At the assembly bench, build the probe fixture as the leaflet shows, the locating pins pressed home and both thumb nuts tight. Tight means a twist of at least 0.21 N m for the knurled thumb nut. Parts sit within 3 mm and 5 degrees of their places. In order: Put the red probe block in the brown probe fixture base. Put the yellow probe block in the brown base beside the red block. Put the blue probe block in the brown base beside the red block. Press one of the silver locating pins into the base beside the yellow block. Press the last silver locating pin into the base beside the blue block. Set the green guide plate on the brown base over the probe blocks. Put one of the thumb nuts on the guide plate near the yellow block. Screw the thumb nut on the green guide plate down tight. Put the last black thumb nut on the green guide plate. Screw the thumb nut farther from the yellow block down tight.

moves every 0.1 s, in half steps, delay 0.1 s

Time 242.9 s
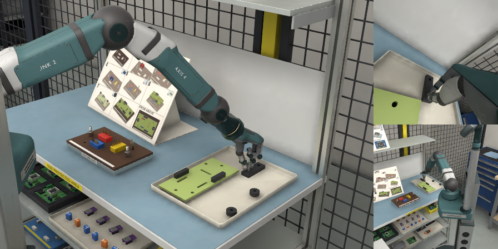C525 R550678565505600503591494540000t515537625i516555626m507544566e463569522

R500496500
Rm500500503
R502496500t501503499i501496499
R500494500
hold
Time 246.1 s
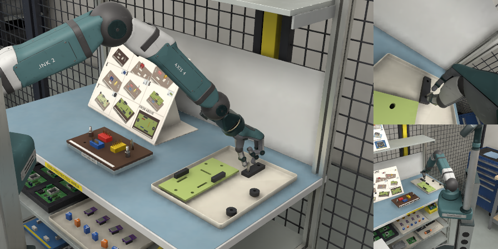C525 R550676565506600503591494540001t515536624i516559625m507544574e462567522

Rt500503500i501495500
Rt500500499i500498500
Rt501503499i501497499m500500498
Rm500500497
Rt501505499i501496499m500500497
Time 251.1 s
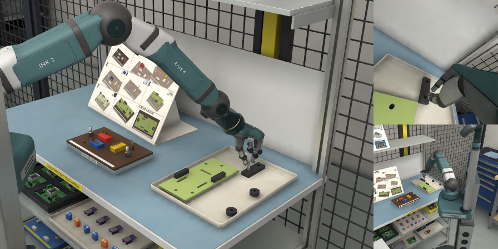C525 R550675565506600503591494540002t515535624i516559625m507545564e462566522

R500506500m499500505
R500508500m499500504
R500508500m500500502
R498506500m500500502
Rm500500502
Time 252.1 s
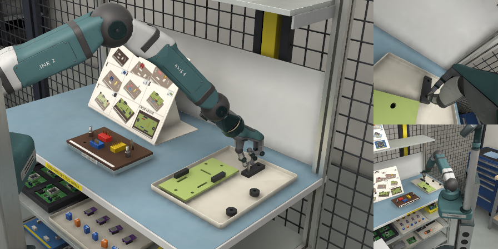C525 R550676565506600503591494540000t515536624i516557625m506544574e462567522

Rt500499500i500499499
Rt501503499i501496498m500500498
Rm500500497
Rt500505499m500500497
Rm500500497
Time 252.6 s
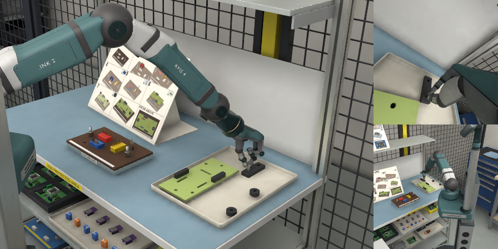C525 R550676565506600503591494540000t515536624i516555625m506544572e462567522

Rm500500497
Rm500500497
hold
hold
R500496500
R500494500
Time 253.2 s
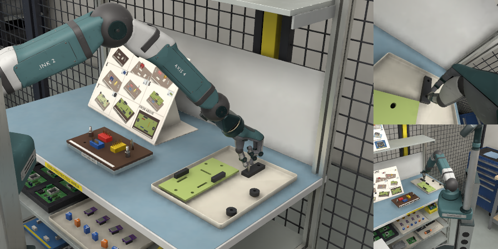C525 R550676565506600503591494540000t515537624i516556625m506544568e462567522

R500492500
R500494500
R500496500
hold
hold
R500484500
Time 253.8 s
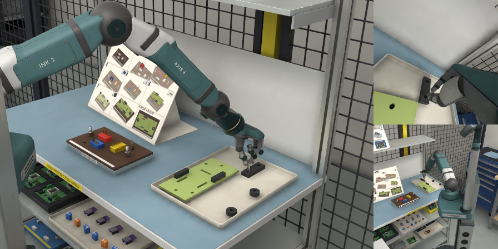C525 R550675565506600503591494540000t515537624i516556625m506544568e462566522

R500468500
R496452501
R488450504500498500500
R467454511500496500500
R444468518500492500500
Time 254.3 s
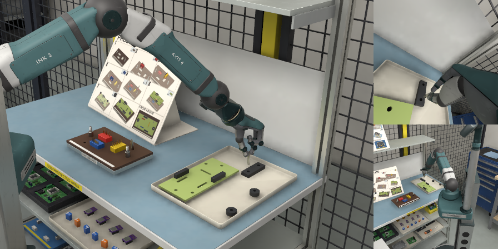C525 R550667566506600503591494541000t515537624i516556625m506544568e459560521

R420482523500490500500t501504499m500500499
R407494529500488500500
R399500530500488502500
R397500532500486502500
R397500532500486502500
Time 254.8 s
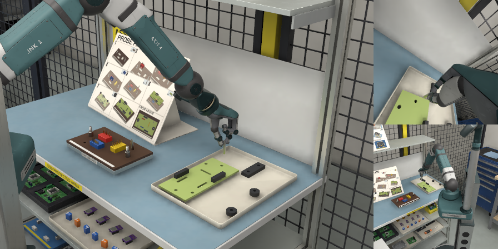C525 R530662572506600503587493548000t515537624i516556625m506544567e450548523

R397500532500484500500
R397500532498484500500
R397500532498484502500
R398500534500484502500
R398500534500482500500
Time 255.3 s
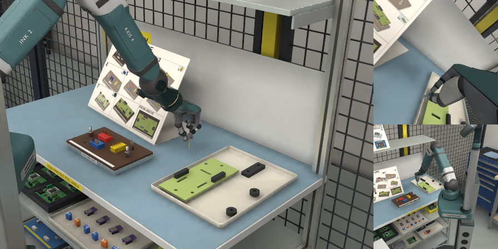C525 R504662579505600504580494560000t515537624i516556625m506544567e439540526

R398500534500480500500
R397502532500480502500
R395500533500480502500
R395500533500480502500
R396500535500478502500
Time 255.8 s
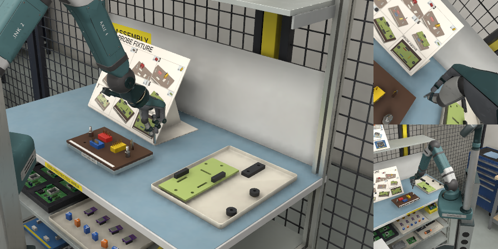C525 R478662587505600504568493573000t515537624i516556625m506544567e429535530

R396500535500478502500
R396500535500476500500
R395500533500476500500
R394500533500476502500
R395500533500476502500
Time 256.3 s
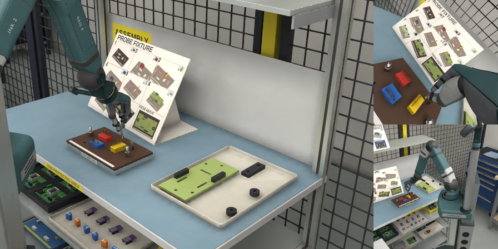C525 R452663595504600505552494585000t515537624i516556625m506544567e418533534

R395502533500476502500
R401504532500476502500
R421514525500480500500
R444526516500486500500
R469534510
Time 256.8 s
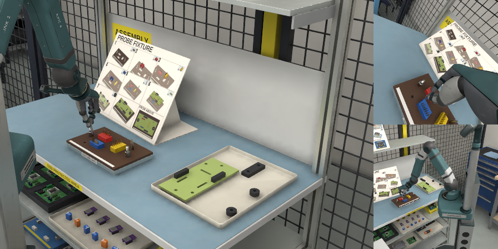C525 R429664603503600506534494594000t515537624i516556625m506544567e409532538

R486534504
R496520503
R498506500
hold
hold
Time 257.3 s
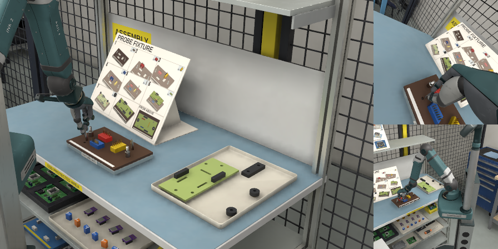C525 R425670604502600506531494595000t515537624i516556625m506544567e409536544

R500500500500502502500
R500500500501504504500
R500500500501506506500
R502500500499510508500
R502500500499512510500
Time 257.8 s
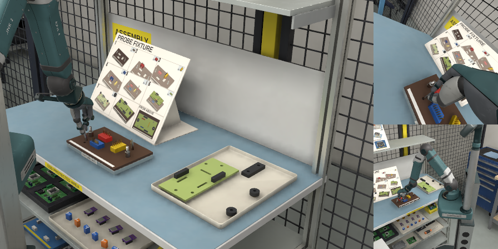C525 R425670604500600506534494594000t515537624i516556625m506544567e409536544

R502500500499512510500
R502502500499512510500
R502502500499512510500
R502502498499512508500
R502502498501510506500
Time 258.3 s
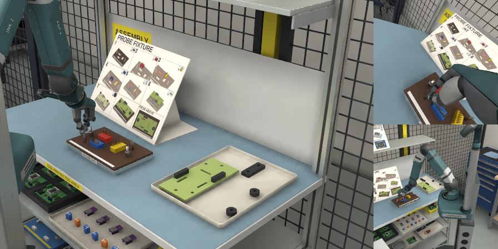C525 R425670604492600506544498590000t515537624i516556625m506544567e409536543

R500502500501506504500
R500504500
hold
hold
hold
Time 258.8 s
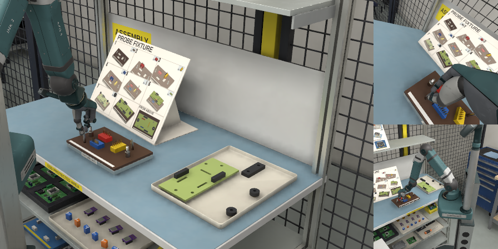C525 R425671604489599507548500588000t515537624i516556625m506544567e409537544

R500502500
hold
R500502500
R500502500
hold
hold
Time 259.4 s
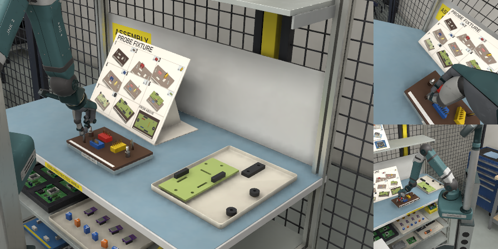C525 R425671604489599507548499588000t515537624i516556625m506544567e410537544

R500500500499496496500
R498500500501488492500
R496500501500484488500
R496500501500482486500
R498500500500482486500
R498502500500484488500
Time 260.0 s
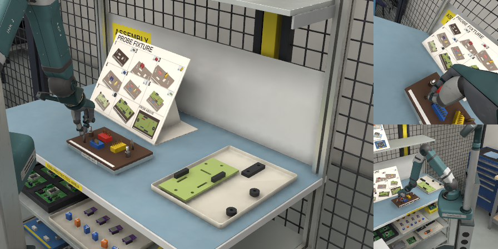C525 R425671604496600506539496592000t515537624i516556625m506544567e409537544

R498500500501490492500
hold
R500500500
hold
hold
hold
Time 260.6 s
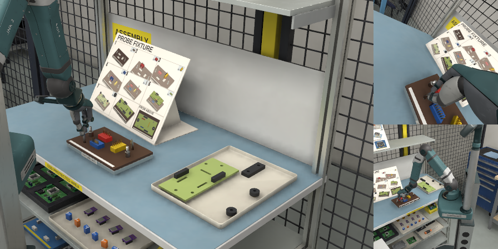C525 R425671604502600506532494595000t516537624i516556625m506544567e409537545

R502500498
hold
hold
hold
R502498500
hold
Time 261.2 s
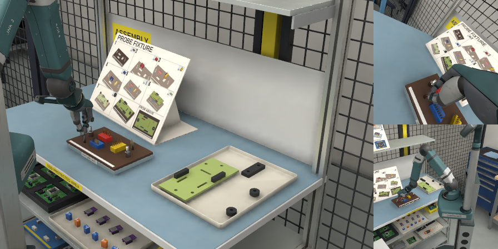C525 R425671604502600506532494595000t516537624i516556625m506544567e409537544

hold
R500498498
R502498498
R502500498500502500500
hold
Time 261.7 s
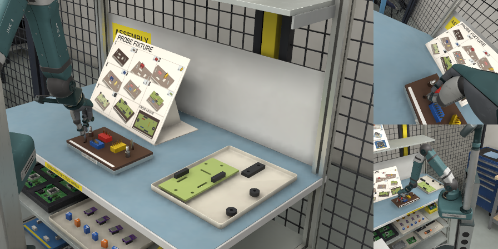C525 R425671604502600506532494595000t516537624i516556625m506544567e409537544

hold
hold
R500498500499506504500
R500498502499512510500
R501498504500514512500
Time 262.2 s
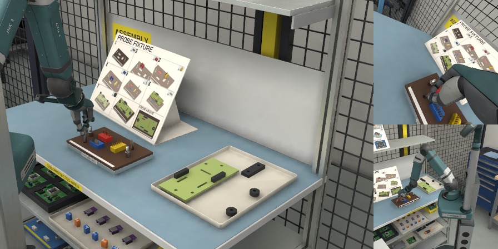C525 R425671603500600506535495594000t516537624i516556625m506544567e409537544

R501500504499514510500
R500500502501508506500
R500500500500504502500
hold
hold
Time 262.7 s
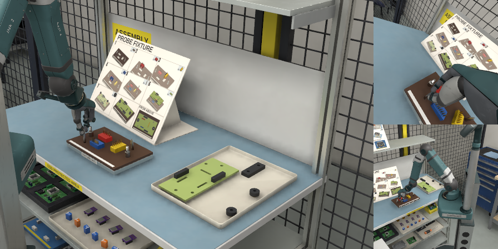C525 R425671604494600506542497591000t516537624i516556625m506544567e409537544

R500502500500500500500
hold
R500502500
R500502500
hold
R500502500
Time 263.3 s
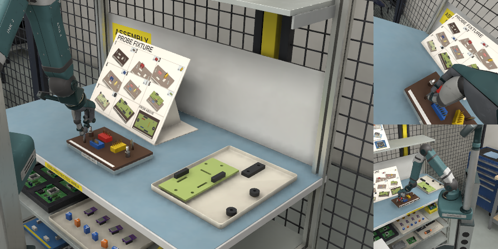C525 R425671604494600506542497590000t516537624i516556625m506544567e409537544

hold
R500502500
hold
hold
R502500500t500505498i500496499
